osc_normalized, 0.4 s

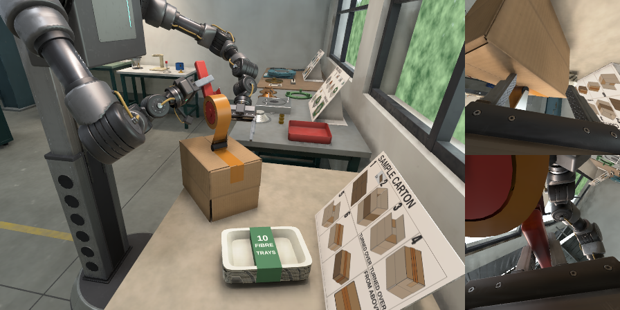R 404 52 407, 63 73 26, -51 64 -57, 22. L 510 59 209, -1 -71 -71, 100 -2 0, 89. Base. Camera 631 -843 589, -14 88 -45, 99 16 2

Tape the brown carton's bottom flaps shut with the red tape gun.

[-0.360, 0.432, -0.097, -0.168, -0.136, 0.001, 0.99, 0.002, 0.001, -0.042, 0.000, 0.000, 0.000, -0.60, 0.000, 0.000, 0.000]
